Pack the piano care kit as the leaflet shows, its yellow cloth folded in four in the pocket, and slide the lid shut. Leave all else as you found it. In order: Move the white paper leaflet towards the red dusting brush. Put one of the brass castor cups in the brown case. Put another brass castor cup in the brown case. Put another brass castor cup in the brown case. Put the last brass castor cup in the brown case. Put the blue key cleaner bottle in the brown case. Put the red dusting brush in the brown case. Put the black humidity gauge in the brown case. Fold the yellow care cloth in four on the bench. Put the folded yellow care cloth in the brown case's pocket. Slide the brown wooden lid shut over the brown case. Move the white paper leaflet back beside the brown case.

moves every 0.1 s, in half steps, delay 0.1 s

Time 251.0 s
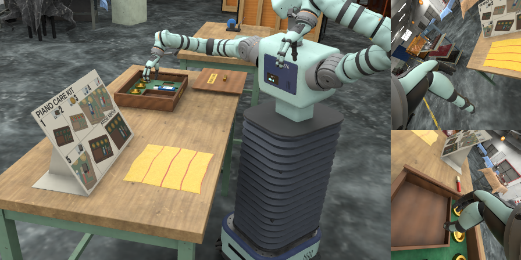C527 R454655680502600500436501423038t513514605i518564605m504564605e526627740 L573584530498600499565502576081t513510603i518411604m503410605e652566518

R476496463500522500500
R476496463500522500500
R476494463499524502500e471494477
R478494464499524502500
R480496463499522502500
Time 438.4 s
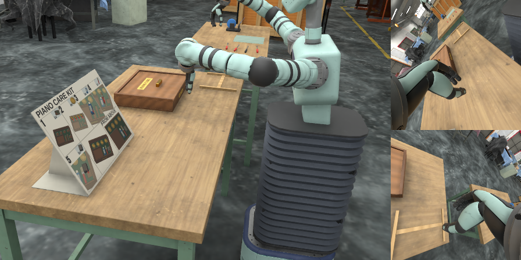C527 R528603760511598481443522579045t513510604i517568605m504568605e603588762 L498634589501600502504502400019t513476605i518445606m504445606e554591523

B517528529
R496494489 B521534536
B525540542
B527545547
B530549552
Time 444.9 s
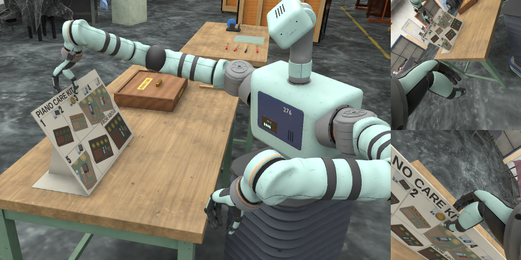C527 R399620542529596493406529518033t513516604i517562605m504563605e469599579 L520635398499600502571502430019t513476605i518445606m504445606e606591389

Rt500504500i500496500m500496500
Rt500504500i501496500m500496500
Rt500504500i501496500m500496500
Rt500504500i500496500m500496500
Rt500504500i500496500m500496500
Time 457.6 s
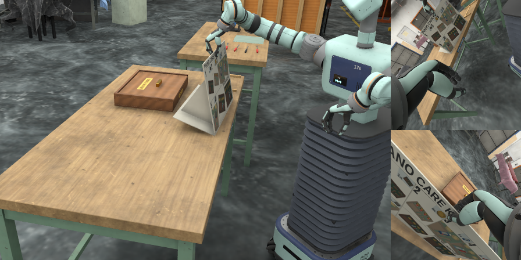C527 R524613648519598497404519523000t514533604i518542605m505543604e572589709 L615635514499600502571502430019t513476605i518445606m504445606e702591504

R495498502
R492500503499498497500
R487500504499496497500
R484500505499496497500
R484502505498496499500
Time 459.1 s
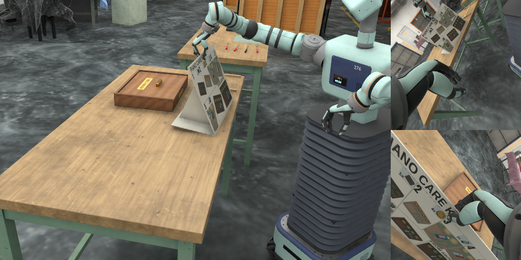C527 R511618651527596496405527517000t514533604i518543606m503543604e568596704 L615635514499600502571502430019t513476605i518445606m504445606e702591504

R487506504499500497500t504525487m501495498
R488506505
R492504503500500500500
R495502502
R500498500500500500500t503525487m501494496
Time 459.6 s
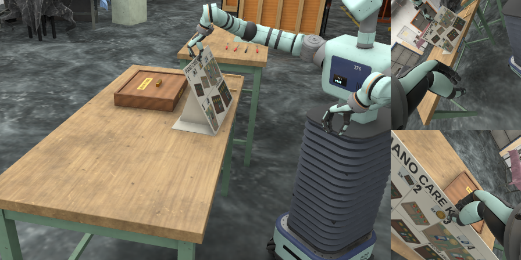C527 R507620652529596496406530517000t514534604i519543606m503543605e567597701 L615635514499600502571502430019t513476605i518445606m504445606e702591504

R502498501
hold
hold
hold
R502496501
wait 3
R502498501t501516493i498488494m500496498
Rt500503499i500498499m500499500
Rt500499500i500501500m500501500
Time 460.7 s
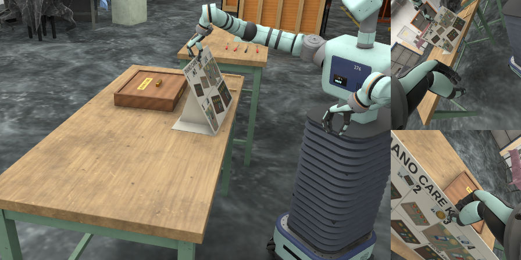C527 R506620652529595496406530518000t514533604i519543606m503543604e567597701 L616635514499600502571502430019t513476605i518445606m504445606e702591504

Rt500499500i500501500m500502500
Rt500499500i500502500m500502500
Rt500498500i500502500m500503500
Rt500493500i500510500m500507500
Rt499486500i499514500m500513501
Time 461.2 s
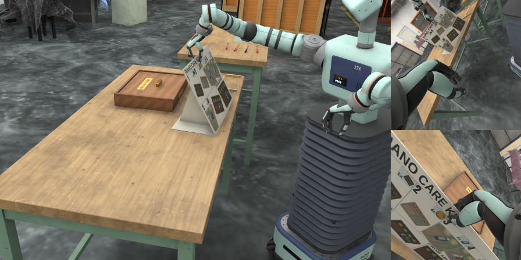C527 R506620652529595496406530517004t514530604i519546606m503547604e567597701 L615635514499600502571502430019t513476605i518445606m504445606e702591504

R504496502t499483500i499517500m500517501
Rt499483500i499518500m500518501
Rt500490500
hold
Rt500498500
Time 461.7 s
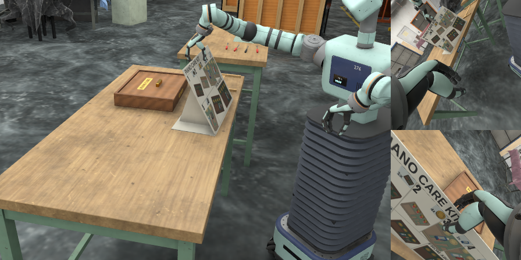C527 R506620652529596496406530517047t513509604i518570606m503569606e567597701 L615635514499600502571502430019t513476605i518445606m504445606e702591504

hold
hold
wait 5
R499488502500500504500
R496478503499500506500
R494466504499500511500
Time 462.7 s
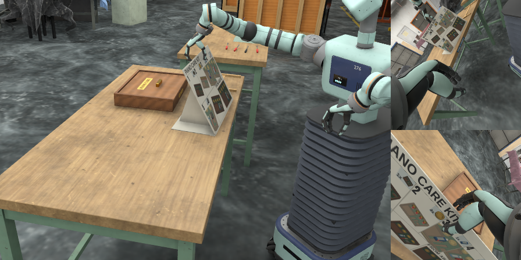C527 R506619652528596496406528517050t513508604i518571606m503570606e567597701 L615635514499600502571502430019t513476605i518445606m504445606e702591504

R491458504499502515500
R499450502501502516500
R509448500502500514500
R528458498501498512500
R545472496500496509500
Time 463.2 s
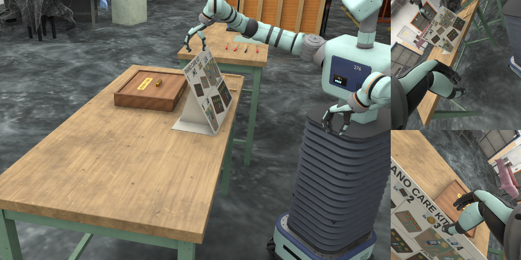C527 R505607652515599496403516518050t513508604i518571606m503570606e568593701 L615635514499600502571502430019t513476605i518445606m504445606e702591504

R556486495502494505500
R562492493502494505500
R562496493500494504500
R562496493501494503500
R562496493501492503500
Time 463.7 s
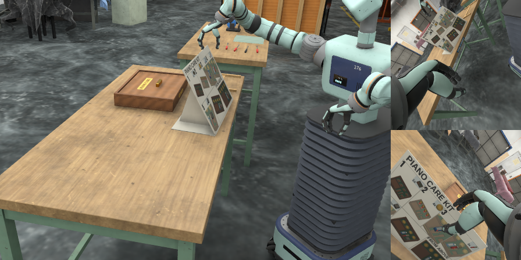C527 R520605650508600497401508513050t513508604i518571606m503570606e572590710 L616635514499600502571502430019t513476605i518445606m504445606e702591504

R560498492501492503500
R560500492501494503500
R560498492498494504500
R560498492498494504500
R560498492501494503500
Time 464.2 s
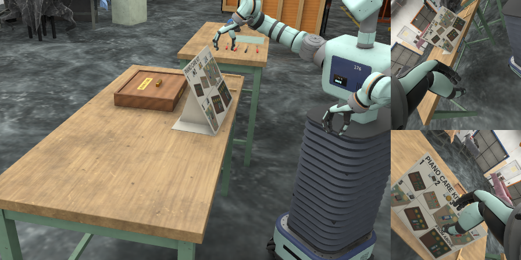C527 R536605648503600498400503506050t513508604i518571606m503570606e577587717 L615635514499600502571502430019t513476605i518445606m504445606e702591504

R557498493501494503500
R550498494501494503500
R538498495
R529496497500496500500
R516496499
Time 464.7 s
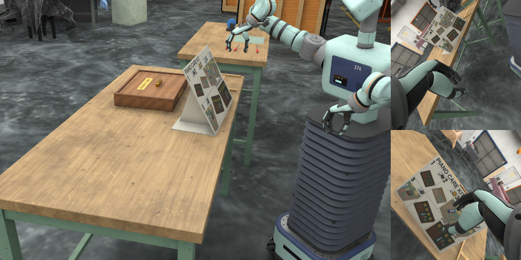C527 R549605646500600499400500502050t513508604i518571606m503570606e580584719 L616635514499600502571502430019t513476605i518445606m504445606e701591504

hold
hold
hold
hold
Rt500495500i500505500m501506500 Lt500505500i500495500m500496500
Rt500489500i500511500m501512500 Lt500510500i500490500m500490500
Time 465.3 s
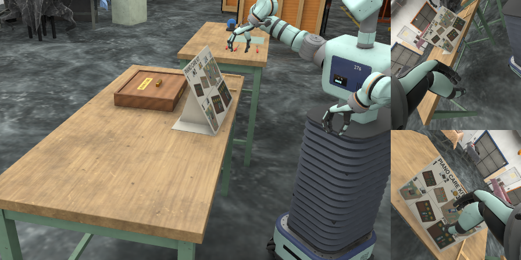C527 R550605646500600499400500501050t513508604i518571606m503570606e580584720 L615635514499600502571502430019t513476605i518445606m504445606e701591504

Rt500484499i500515499m500516499 Lt500515500i500485500m500485500
Rt500486498i500513498m500514499 Lt500517500i500483500m500483500
Lt500518500i500483500m500482500
Rt500496499 Lt500518499i500483499m500482500
Rm500501500 Lt500515498i500487498m500486499
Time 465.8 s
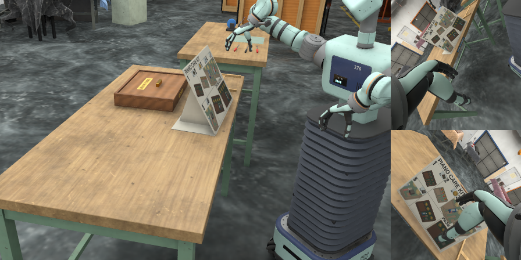C527 R550605646500600499400500501081t512490603i518589604m503589605e580584720 L616635514499600502571502430065t513499605i518421606m503421606e702591504

hold
hold
hold
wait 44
L504496500
hold
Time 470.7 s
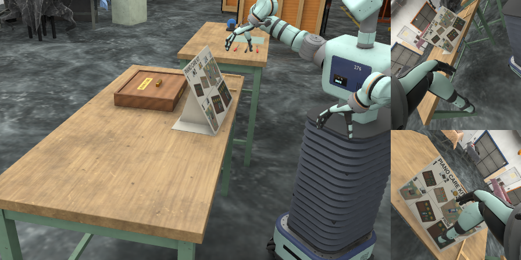C527 R550605646500600499400500501081t512489603i518589604m503590605e580584720 L616635514499600502571502430081t512511603i518411604m503411605e702591504

hold
L502498501
hold
hold
hold
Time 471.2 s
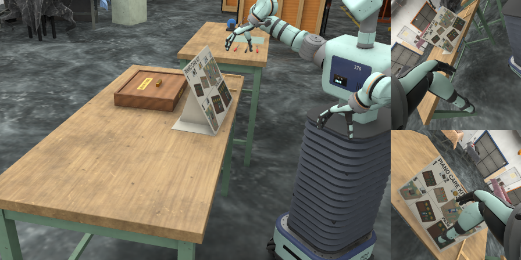C527 R550605646500600499400500501081t512489603i518589604m503590605e580584720 L616635514499600502571502430081t512511603i518411604m503411605e702591504

hold
hold
hold
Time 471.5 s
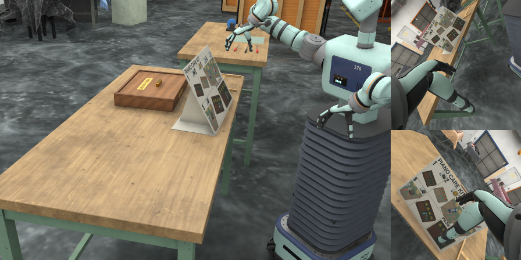C527 R550605646500600499400500501081t512489603i518589604m503590605e580584720 L616635514499600502571502430081t512511603i518411604m503411605e702591504

hold
hold
hold
hold
hold
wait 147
done
